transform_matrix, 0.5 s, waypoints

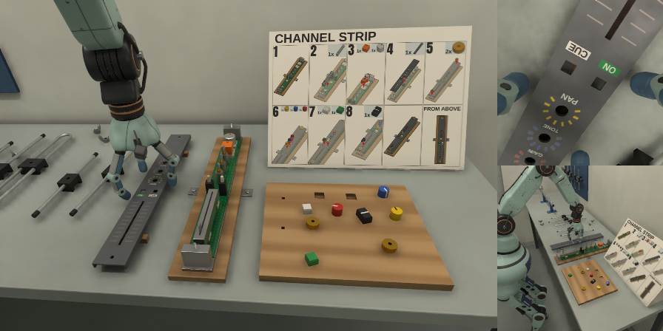R 403 193 15, 0 0 -100, -29 96 0, 90, tips 0 -53 147, 46 26 147, -46 27 147. Base. Camera -8 -226 404, 76 34 -56, 38 -92 -5
matrix: -0.957 -0.289 -0.004 0.403 -0.289 0.957 0.001 0.193 0.003 0.002 -1.000 0.015; gripper: 0.090; thumb: 0.000 -0.053 0.147; index: 0.046 0.026 0.147; middle: -0.046 0.027 0.147
base: 0.000 0.000 0.000

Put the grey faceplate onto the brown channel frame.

matrix: -0.957 -0.289 -0.002 0.405 -0.289 0.957 0.001 0.190 0.002 0.001 -1.000 0.005; middle: -0.046 0.027 0.146
